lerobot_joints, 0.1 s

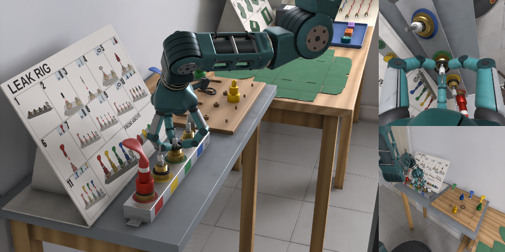R joints -30 11 85 -40 -99 -88, 422 114 46, 0 0 -100, -39 92 0, 29, tips 0 -23 136, 20 11 137, -20 11 137. Torso joints 842. Base. Camera 262 1167 605, 11 -90 -43, -99 -12 0
{"j1.pos": -29.7, "j2.pos": 10.6, "j3.pos": 85.1, "j4.pos": -40.1, "j5.pos": -98.5, "j6.pos": -88.5, "grip.pos": 19, "thumb_x.pos": 0.0, "thumb_y.pos": -22.6, "thumb_z.pos": 136.3, "index_x.pos": 19.7, "index_y.pos": 11.4, "index_z.pos": 137.0, "middle_x.pos": -19.8, "middle_y.pos": 11.4, "middle_z.pos": 137.2, "t1.pos": 842.1, "forward.pos": 0.0, "left.pos": 0.0, "turn_left.pos": 0.0}

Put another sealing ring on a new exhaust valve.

{"j1.pos": -29.8, "j2.pos": 10.6, "j3.pos": 84.4, "j4.pos": -40.1, "j5.pos": -98.1, "j6.pos": -87.9, "grip.pos": 10, "thumb_x.pos": 0.0, "thumb_y.pos": -20.0, "thumb_z.pos": 134.8, "index_x.pos": 13.1, "index_y.pos": 7.6, "index_z.pos": 133.2, "middle_x.pos": -13.1, "middle_y.pos": 7.6, "middle_z.pos": 133.4, "t1.pos": 842.1, "forward.pos": -0.1, "left.pos": 0.0, "turn_left.pos": 0.0}
